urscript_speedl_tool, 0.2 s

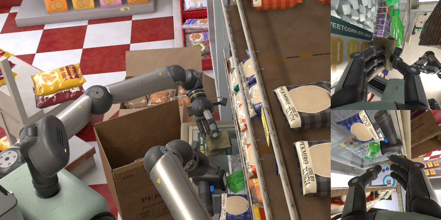R -15 1101 1126, 23 79 57, -93 0 37, 19, tips 0 -19 145, 23 17 147, 0 18 147, -23 17 147. L 30 1223 1399, 28 44 -85, 11 -90 -42, 6, tips 0 15 147, 23 -12 147, 0 -8 143, -23 -12 147. Camera 2109, -7 61 79, 99 11 0

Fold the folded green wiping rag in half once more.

speedl(in_tool([0.000, 0.000, 0.000, 0.00, 0.00, 0.00]), a=5) # right
rq_move(217) # right
set_thumb([0.000, 0.000, 0.000]) # right
set_index([0.000, 0.000, 0.000]) # right
set_middle([0.000, 0.000, 0.000]) # right
set_ring([0.000, 0.000, 0.000]) # right
speedl(in_tool([-0.008, 0.045, 0.066, -0.17, -0.01, -0.03]), a=5) # left
rq_move(255) # left
set_thumb([0.000, 0.000, 0.000]) # left
set_index([0.000, 0.000, 0.000]) # left
set_middle([0.000, 0.000, 0.000]) # left
set_ring([0.000, 0.000, 0.000]) # left
